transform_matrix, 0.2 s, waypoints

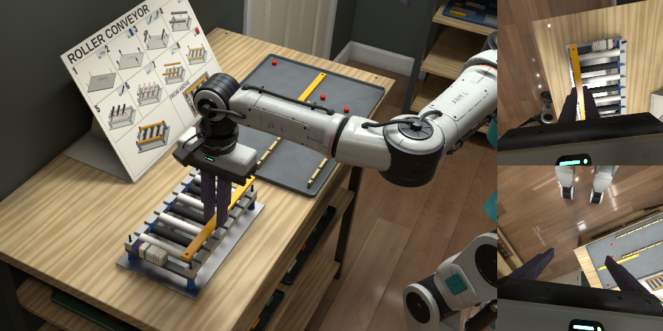R 440 33 1103, 0 0 -100, 0 100 0, 128. L 195 722 915, 0 0 -100, 85 52 0, 15. Base. Camera -530 1118 1732, 65 -41 -64, -51 -86 4
right matrix: -1.000 0.000 0.000 0.440 0.000 1.000 0.000 0.033 0.000 0.000 -1.000 1.103; gripper: 0.128
left matrix: -0.524 0.852 0.000 0.195 0.852 0.524 0.005 0.722 0.004 0.002 -1.000 0.915; gripper: 0.015
base: 0.000 0.000 0.000

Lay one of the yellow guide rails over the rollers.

right matrix: -1.000 0.000 0.000 0.439 0.000 1.000 0.000 0.033 0.000 0.000 -1.000 1.103
left matrix: -0.525 0.851 0.000 0.189 0.851 0.525 0.002 0.719 0.001 0.001 -1.000 0.909; gripper: 0.000
